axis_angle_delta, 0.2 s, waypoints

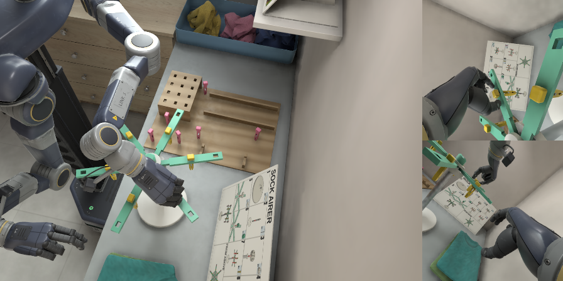R 255 -477 1051, 59 -2 -81, 80 21 57, 70, tips 15 4 125, 24 89 126, 6 89 125, -10 40 66, -21 39 60. L 474 -294 1113, 32 37 -87, -80 60 -4, 20, tips 15 -22 124, 15 -70 125, 7 -44 72, -10 -40 64, -21 -39 58. Base. Camera 623 -575 1893, -10 50 -86, 97 25 3

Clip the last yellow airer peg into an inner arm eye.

right position: 0.0 0.0 0.0; gripper: 7.1; thumb: 0.0 0.0 0.0; index: 0.0 0.0 0.0; middle: 0.0 0.0 0.0; ring: 0.0 0.0 0.0; little: 0.0 0.0 0.0
left position: 0.0 0.0 0.0; gripper: 2.1; thumb: 0.0 0.0 0.1; index: 0.0 0.1 0.0; middle: -0.1 0.0 0.2; ring: 0.0 0.0 0.2; little: 0.0 0.0 0.1
base: 0.0 0.0 0.0
